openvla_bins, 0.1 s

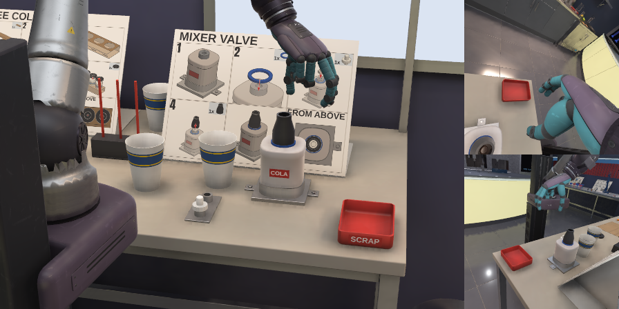R 141 -113 1411, 1 91 41, 71 28 -65, 72, tips 15 4 125, 24 90 125, 6 90 125, -10 40 67, -21 39 60. Base. Camera 724, 0 -91 -41

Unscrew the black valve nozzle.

122 122 142 127 152 138 190 128 128 128 128 128 128 128 128 128 128 128 128 128 128 128 128 128 128
